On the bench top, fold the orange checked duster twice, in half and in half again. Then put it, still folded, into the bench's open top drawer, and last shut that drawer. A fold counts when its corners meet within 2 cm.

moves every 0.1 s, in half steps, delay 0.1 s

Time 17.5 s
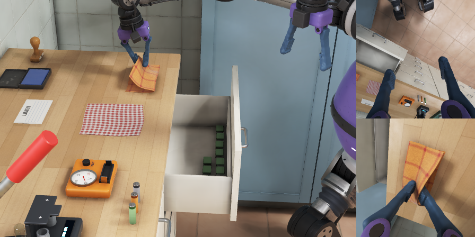C532 R473704652521598498403521510002e534650686 L572653560500600500566500425100e643611525

R502526501
R500522500500500500518
R489510500
R480498502500500500540
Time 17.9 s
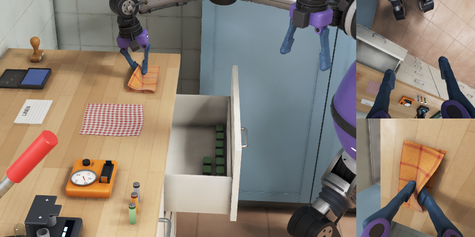C532 R472709652521598498403521510004e534651684 L572653560500600500566500425100e643611525

R476494502500500500532
R476490502501500503516
R485474501502500511500
R500458500502500520508
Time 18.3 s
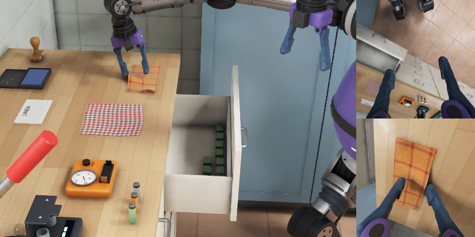C532 R467707652519598498402519511053e533650681 L572653560500600500566500425100e643611525

R515448499501500522500e525468568
R522444497502498520507
R529438497503498516500
R531440496502498511500
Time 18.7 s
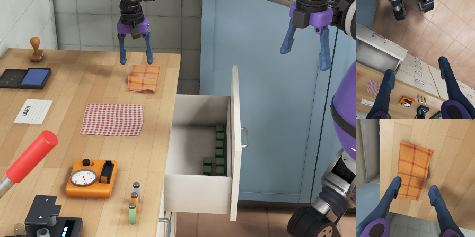C532 R471695652504600500401504510068e538645694 L572653560500600500566500425100e643611525

R522462499
hold
hold
hold
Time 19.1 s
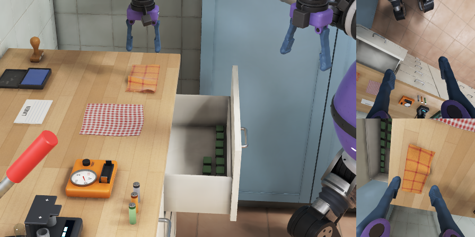C532 R474689651500600500400500509068e540644697 L572653560500600500566500425100e643611525

R501500498500456500500
R500500500500412500500
R500500500500398500500
R500500500500396500500
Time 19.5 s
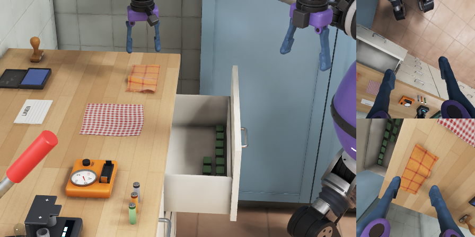C532 R474689651500600500406500467068e539645697 L572653560500600500566500425100e643611525

R500500500500396500500e500496500
R500500500500396500500
R500500500500396500500
R500508500500404500500
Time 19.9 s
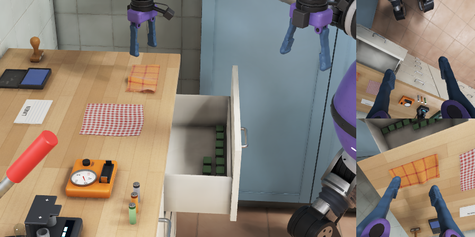C532 R474689651500600500458500409068e539645697 L572653560500600500566500425100e643611525

R502542501500440500500
R504578501
R504588501
R502576501500500500500
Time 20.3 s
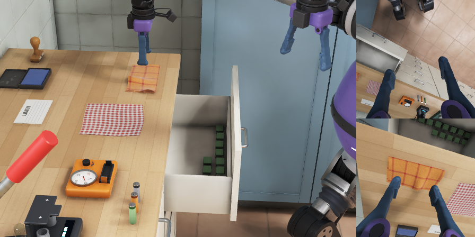C532 R475700651500600500493500400068e540649699 L572653560500600500566500425100e643611525

R502558501
R502540501500500500489e500502500
R502520501
R503504499498500499478
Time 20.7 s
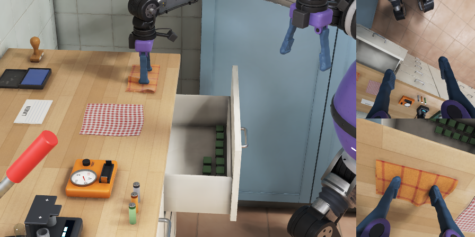C532 R475711652500600500493500400068e540651699 L572653560500600500566500425100e643611525

hold
R502506501500500500490
R503506499500500500490
R503506499500502500490
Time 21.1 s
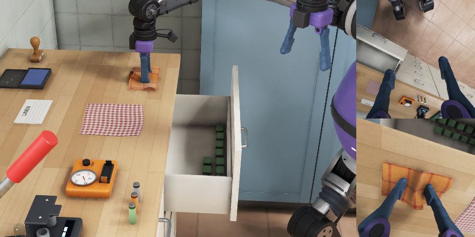C532 R476711651500600500494500400036e540651700 L572653560500600500566500425100e643611525

R504506501500502500490
R504506501500500500490
R504506501501500498490
R502506501501500498491
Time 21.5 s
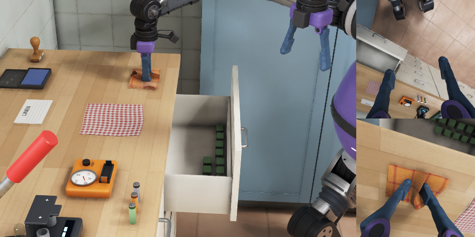C532 R477712651499600500493500400017e540651700 L572653560500600500566500425100e643611525

R502508501500500500492
R504508501500500500495
R504508501501500498495
hold
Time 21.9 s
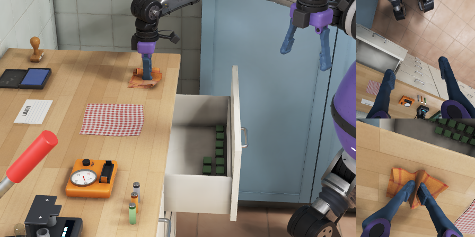C532 R477712651499600500493500400004e540651700 L572653560500600500566500425100e643611525

R502506501
hold
R502506501498500499490
hold
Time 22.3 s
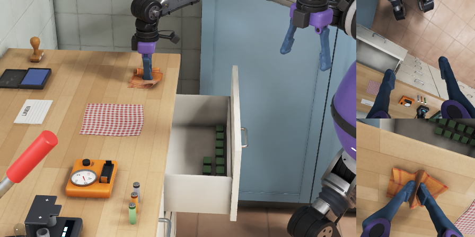C532 R477712651500600500493500400004e540651701 L572653560500600500566500425100e643611525

hold
R502484501
R502462501
R500446500
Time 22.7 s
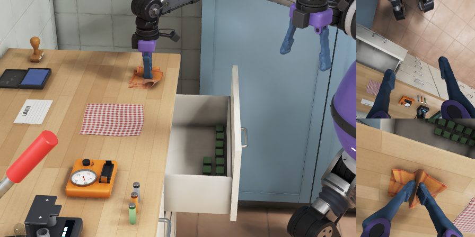C532 R477708651500600499493499400004e541650701 L572653560500600500566500425100e643611525

R500444500
R500464500
hold
hold
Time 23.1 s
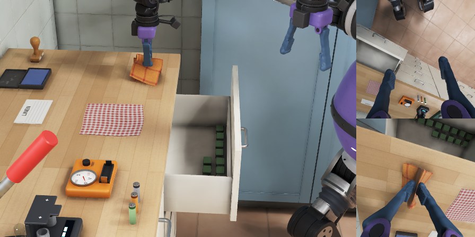C532 R478700651500600499493499400004e541649701 L572653560500600500566500425100e643611525

hold
hold
hold
R500500500
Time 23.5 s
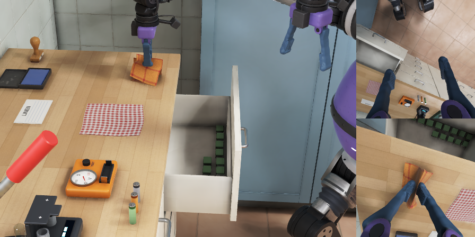C532 R477701651500600500493500400004e541649701 L572653560500600500566500425100e643611525

hold
hold
hold
hold
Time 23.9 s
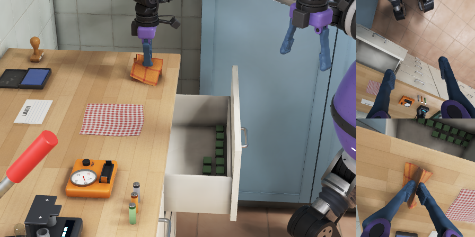C532 R478700651500600500493500400004e541649701 L572653560500600500566500425100e643611525

hold
hold
hold
hold
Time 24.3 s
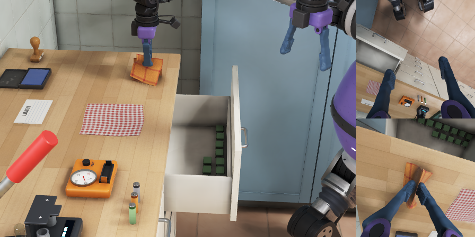C532 R477700651500600500493500400004e541649701 L572653560500600500566500425100e643611525

hold
hold
hold
hold
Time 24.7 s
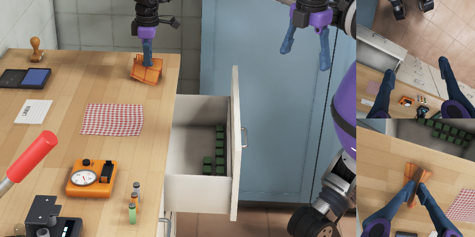C532 R477700651500600500493500400004e541649701 L572653560500600500566500425100e643611525

hold
hold
hold
hold
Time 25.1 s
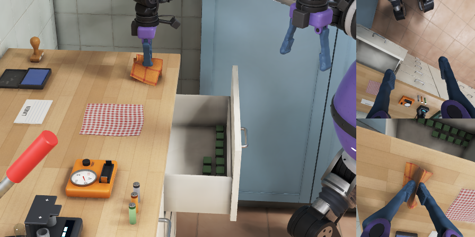C532 R477700651500600499493499400004e541649701 L572653560500600500566500425100e643611525

hold
hold
hold
hold
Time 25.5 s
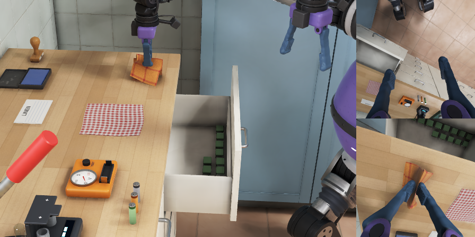C532 R478700651500600500493500400004e541649701 L572653560500600500566500425100e643611525

hold
hold
hold
hold
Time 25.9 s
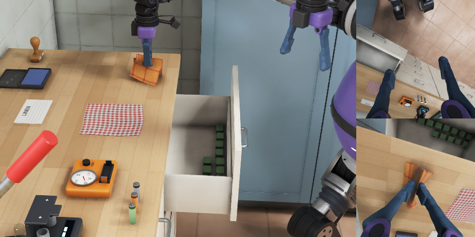C532 R477700651500600500493500400004e541649701 L572653560500600500566500425100e643611525

hold
hold
hold
hold
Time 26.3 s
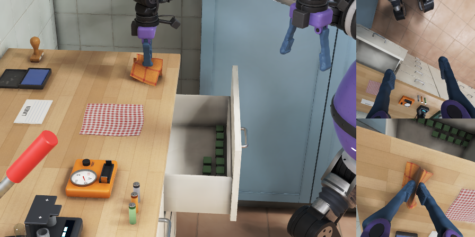C532 R478700651500600500493500400004e541649701 L572653560500600500566500425100e643611525

hold
hold
hold
hold
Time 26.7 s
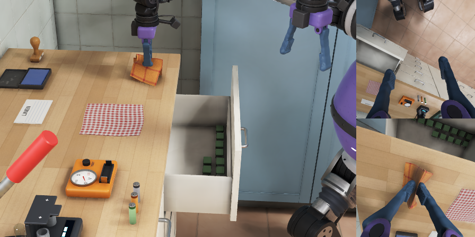C532 R478700651500600500493500400004e541649701 L572653560500600500566500425100e643611525

hold
hold
hold
hold
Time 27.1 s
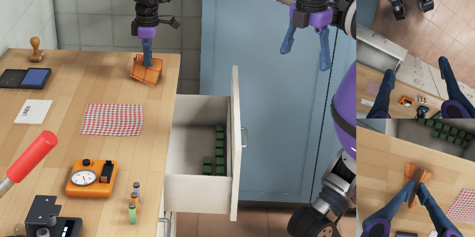C532 R477700651500600500493500400004e541649701 L572653560500600500566500425100e643611525

hold
hold
hold
hold
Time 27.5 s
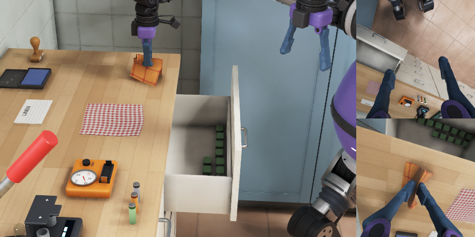C532 R477700651500600500493500400004e541649701 L572653560500600500566500425100e643611525

hold
hold
hold
hold
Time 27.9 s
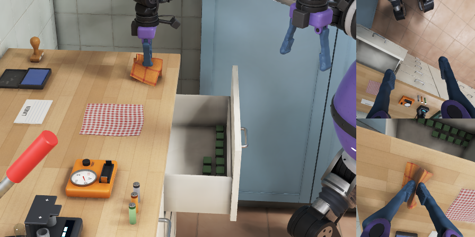C532 R478700651500600500493500400004e541649701 L572653560500600500566500425100e643611525

hold
hold
hold
hold
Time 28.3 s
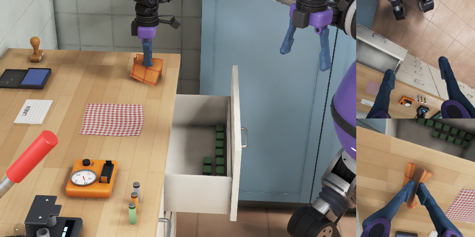C532 R477700651500600500493500400004e541649701 L572653560500600500566500425100e643611525

hold
hold
hold
hold
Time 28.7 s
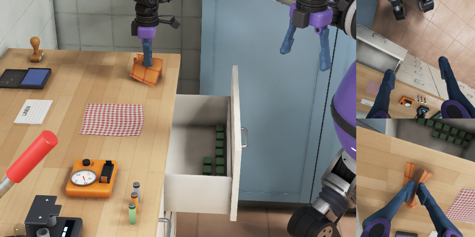C532 R477700651500600500493500400004e541649701 L572653560500600500566500425100e643611525

hold
hold
hold
hold
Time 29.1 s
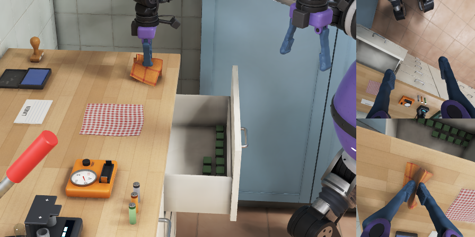C532 R477700651500600500493500400004e541649701 L572653560500600500566500425100e643611525

hold
hold
hold
hold
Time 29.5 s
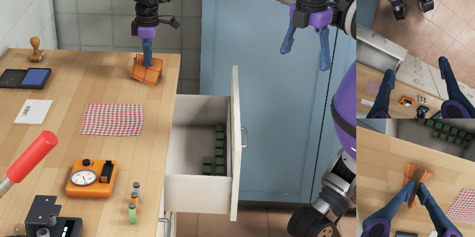C532 R478700651500600499493499400004e541649701 L572653560500600500566500425100e643611525

hold
R500474500
R500450500500508500500
R500462500502544501500
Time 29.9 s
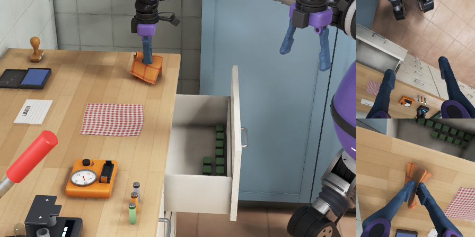C532 R477695651500600499491499400004e541648700 L572653560500600500566500425100e643611525

R500488500502582501500
R500502500501598498500e501494498
R500502500498602499500
R498498499500602500500
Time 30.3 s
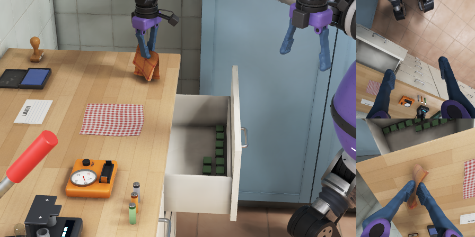C532 R477694651500600500429500429004e541647700 L572653560500600500566500425100e643611525

R500500500500602500500
R500500500500602500500
R500500500499596502500
R499504497498560516500e512500521
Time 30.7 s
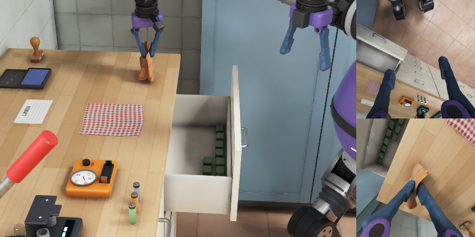C532 R477693651500600500400500498004e541647700 L572653560500600500566500425100e643611525

R499508497499520532500
R498508499502504537500
R498510499502500537500
R501514498504500537500
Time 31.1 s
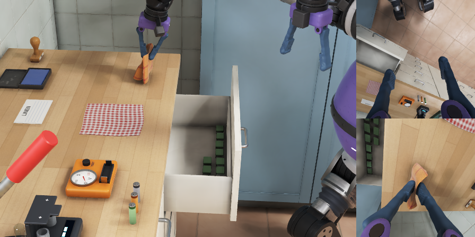C532 R477695651474597502404474507004e545650709 L572653560500600500566500425100e643611525

R507516498504500537500
R513522498502500537500
R518526498502500537500
R522528497503500535500
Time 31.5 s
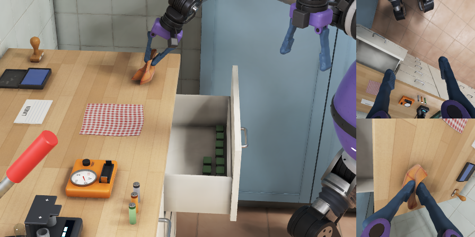C532 R480700650448585504415447506004e551655716 L572653560500600500566500425100e643611525

R526530499503500533500
R530530498502500530500
R537530498503498529500
R541526498503498522500
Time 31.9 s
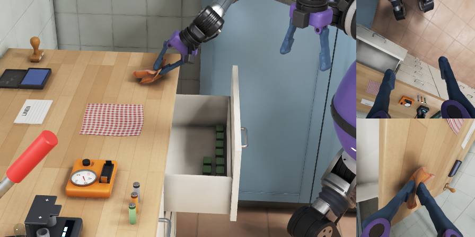C532 R487706650429570505430429505004e555659721 L572653560500600500566500425100e643611525

R544524496501500515500
R542516496499500508500
R541508498501500504516
R530498500
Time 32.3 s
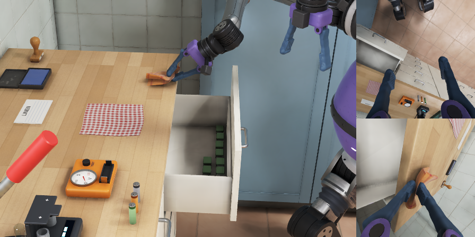C532 R496710649423564505436423504004e557660723 L572653560500600500566500425100e643611525

R517494500501500498538
R511496500
R509500499500500500538
R503502499
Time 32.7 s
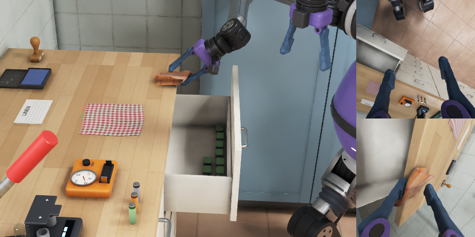C532 R499709649423564505436423504056e558661724 L572653560500600500566500425100e643611525

R496502501
R493502502
hold
hold
